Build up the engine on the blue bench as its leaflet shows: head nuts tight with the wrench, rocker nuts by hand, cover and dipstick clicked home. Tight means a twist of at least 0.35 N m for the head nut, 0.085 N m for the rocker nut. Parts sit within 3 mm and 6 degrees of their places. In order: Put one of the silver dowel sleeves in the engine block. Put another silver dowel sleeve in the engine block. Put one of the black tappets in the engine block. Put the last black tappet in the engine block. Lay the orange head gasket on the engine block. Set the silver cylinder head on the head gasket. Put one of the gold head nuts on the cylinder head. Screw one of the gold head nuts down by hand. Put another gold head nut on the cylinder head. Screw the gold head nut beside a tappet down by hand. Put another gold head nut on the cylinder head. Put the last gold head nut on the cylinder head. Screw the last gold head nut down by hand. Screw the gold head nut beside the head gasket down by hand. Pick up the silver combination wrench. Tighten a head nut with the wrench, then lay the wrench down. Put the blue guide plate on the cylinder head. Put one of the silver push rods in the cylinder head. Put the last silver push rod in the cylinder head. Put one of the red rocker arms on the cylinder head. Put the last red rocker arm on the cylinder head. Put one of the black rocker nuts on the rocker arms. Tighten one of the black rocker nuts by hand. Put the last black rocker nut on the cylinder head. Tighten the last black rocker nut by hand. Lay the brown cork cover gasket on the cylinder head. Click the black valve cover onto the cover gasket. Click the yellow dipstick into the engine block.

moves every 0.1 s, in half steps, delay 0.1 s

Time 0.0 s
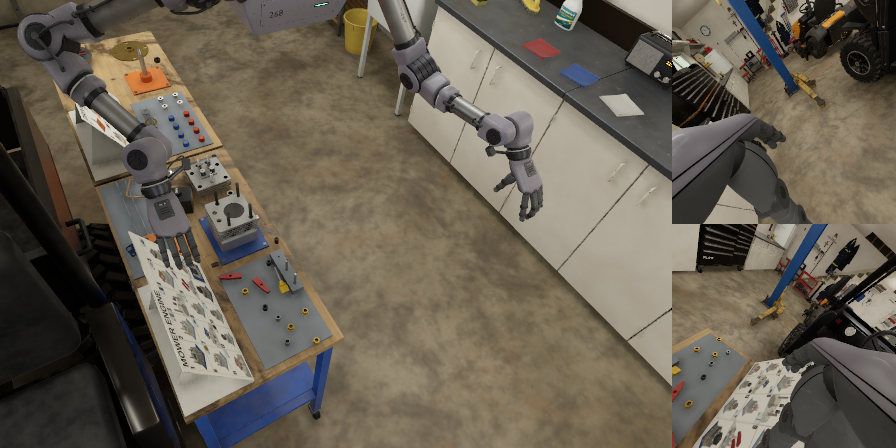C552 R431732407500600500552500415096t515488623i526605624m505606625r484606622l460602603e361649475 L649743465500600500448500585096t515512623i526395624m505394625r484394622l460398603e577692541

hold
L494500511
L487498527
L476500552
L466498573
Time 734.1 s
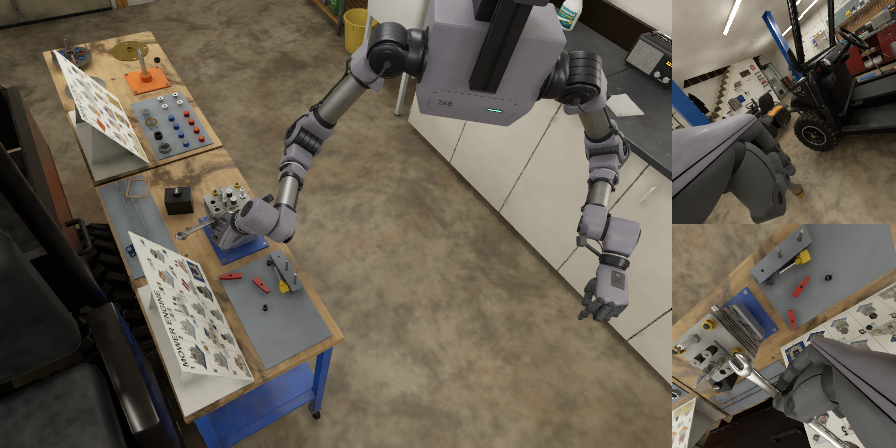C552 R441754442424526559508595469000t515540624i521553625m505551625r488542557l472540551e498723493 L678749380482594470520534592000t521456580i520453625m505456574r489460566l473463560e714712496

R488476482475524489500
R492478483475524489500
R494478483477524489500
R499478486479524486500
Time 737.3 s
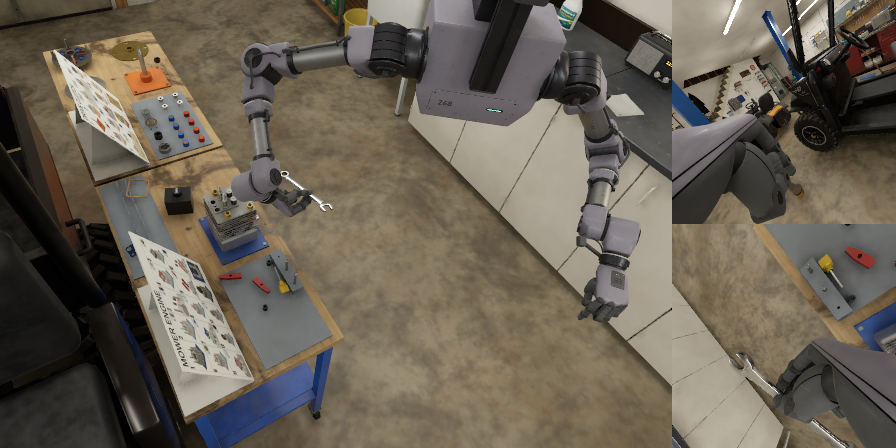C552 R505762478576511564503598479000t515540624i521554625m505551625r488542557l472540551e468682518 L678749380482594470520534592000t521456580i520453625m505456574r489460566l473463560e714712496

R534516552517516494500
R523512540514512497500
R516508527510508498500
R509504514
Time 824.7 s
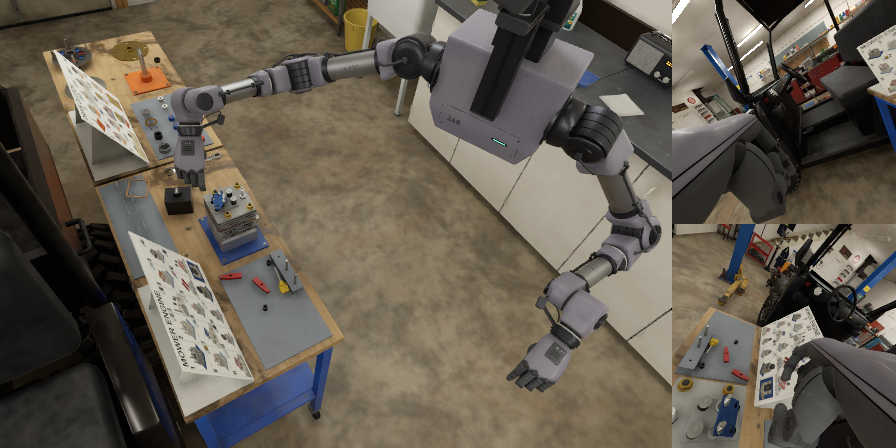C552 R429748469501600498514498401016t516524609i523568610m505543574r489540566l473538560e492698534 L627757342470594482561534572000t521456580i520453625m505456574r489460566l473463560e714721427

R530530524502466498500
R525526523502472498500
R520520518501478496500
R515514513501484496500
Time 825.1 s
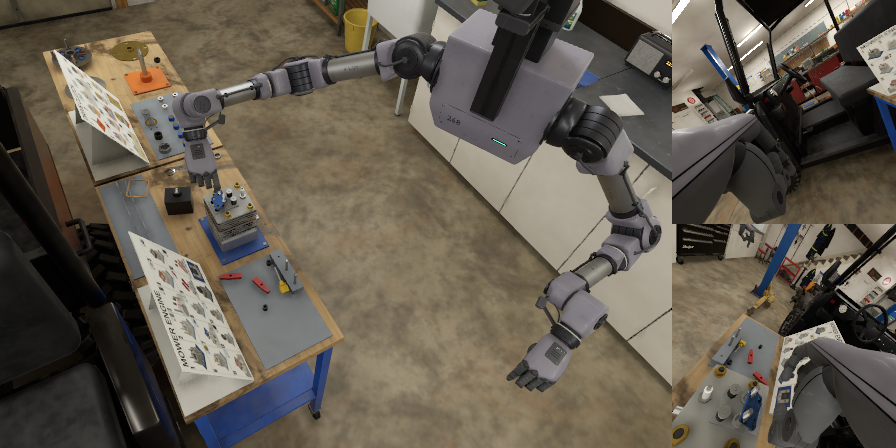C552 R434753474502600499536498407016t516524609i523568610m505543574r489540566l473538560e492699533 L627757342470594482561534572000t521456580i520453625m505456574r489460566l473463560e714721427

R508508507502492498500
hold
hold
hold
hold
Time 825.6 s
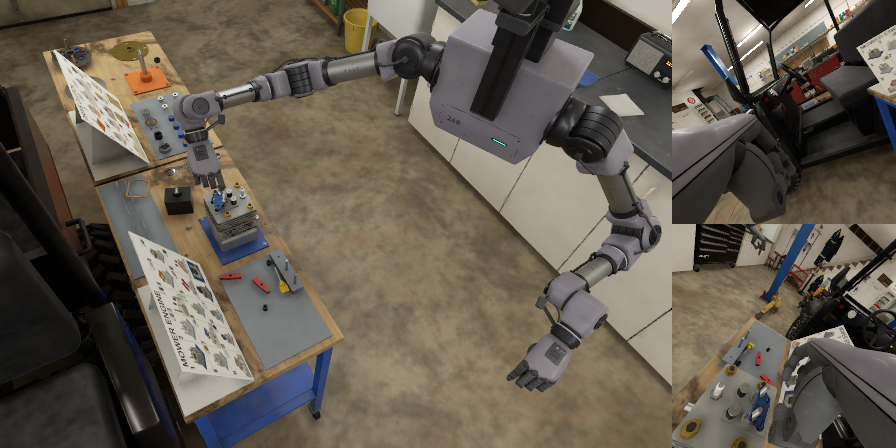C552 R436755475504600500541498409016t516524609i523568610m505543574r489540566l473538560e492700532 L627757342470594482561534572000t521456580i520453625m505456574r489460566l473463560e714721427

hold
Rt500498503i500504505
Rt499489512i501515514
Rt499476515i502528515
Rt500471511i502527509
Rt501476503i502520501
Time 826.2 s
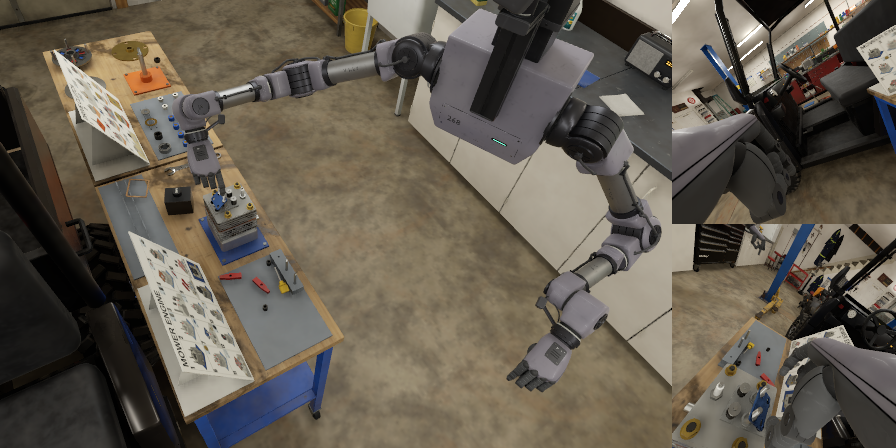C552 R436755475504600500541498409044t514507623i525591625m505543574r489540566l473538560e492700532 L627757342470594482561534572000t521456580i520453625m505456574r489460566l473463560e714721427

hold
Rt500494499
Rt500497499
Rt500506501i500498501
R500506500t500510501i500495501
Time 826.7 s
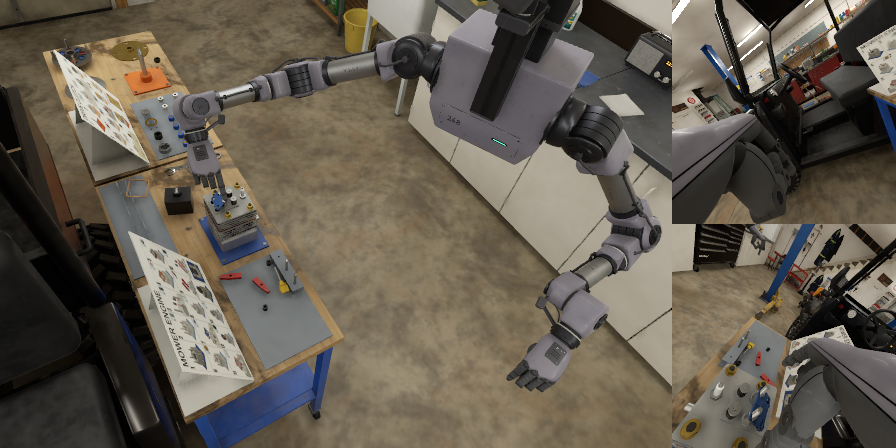C552 R436755475504600500541498409070t515489623i526605625m505543574r489540566l473538560e493700532 L627757342470594482561534572000t521456580i520453625m505456574r489460566l473463560e714721427

R500512500502500498500t499512501i499492501
R498520498503500495500t499511500i499491500
R495526497505500493500t500505500i499490500
R495528497505500493500t500505500i499490500
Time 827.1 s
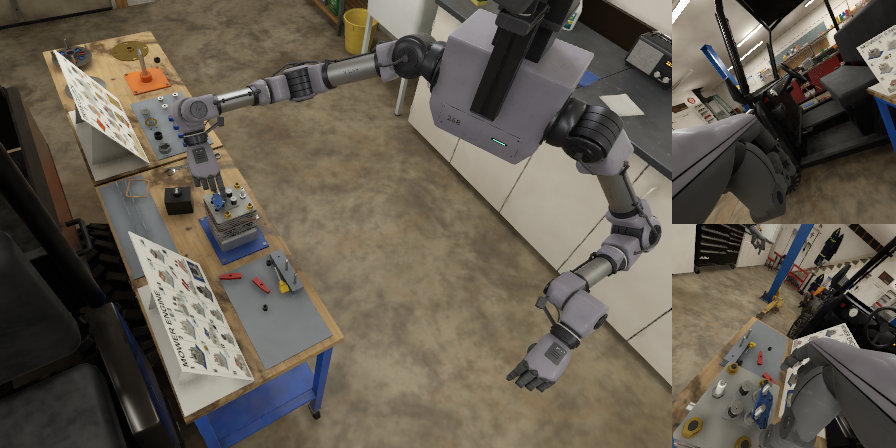C552 R435758475506600501541498409051t515503624i525595626m505543574r489540566l473538560e493702529 L627757342470594482561534572000t521456580i520453625m505456574r489460566l473463560e714721427

R498530498505500495500t501508500i500496500
R498530498503500495500t501518499i499488500m500500498r500500498l500500498
R500528498503500495500t500501500i500499500m500501500r500501500l500499500
R500520498503498495500i500499500m500500501r500500501
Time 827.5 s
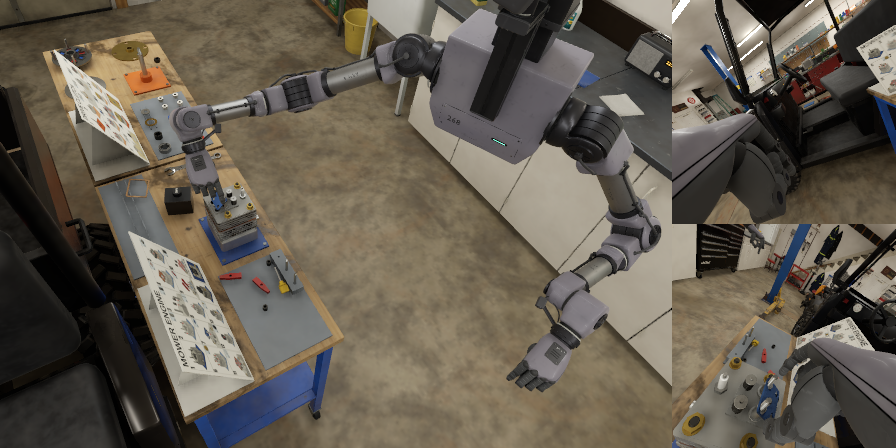C552 R435764475511599503540498409033t516515624i524583626m505543573r489540565l473538559e492705521 L627757342470594482561534572000t521456580i520453625m505456574r489460566l473463560e714721427

R500514500503498497500m500500501r500500501l500500501
hold
R500502500
hold
